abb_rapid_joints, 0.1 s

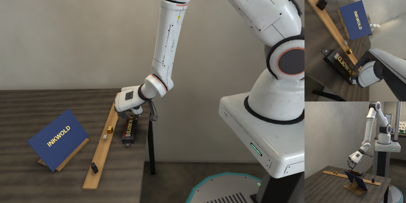R joints 34 39 130 31 -42 -35, 471 -348 49, -12 -46 -88, 95 -32 3, 4, tips 22 49 177, 23 86 178, 9 64 89, -15 60 80, -31 60 72. Torso joints 583. Camera 541 451 663, -18 -81 -56, -97 25 -5
MoveAbsJ [33.5,38.6,129.9,31.3,-41.9,-35.2], vmax, fine, tool0;
g_MoveTo 4.1;
Set_thumb [21.7,49.3,176.7];
Set_index [23.0,85.8,178.1];
Set_middle [9.1,63.6,89.3];
Set_ring [-14.5,60.1,79.8];
Set_little [-31.3,59.5,72.2];
Set_torso [582.7];

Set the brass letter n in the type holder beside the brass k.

MoveAbsJ [33.1,39.0,129.9,31.8,-42.3,-35.0], vmax, fine, tool0;
g_MoveTo 0.0;
Set_thumb [23.1,65.5,171.1];
Set_index [25.0,70.7,173.1];
Set_middle [9.1,63.6,89.2];
Set_ring [-14.8,60.5,79.7];
Set_little [-30.7,59.5,72.0];
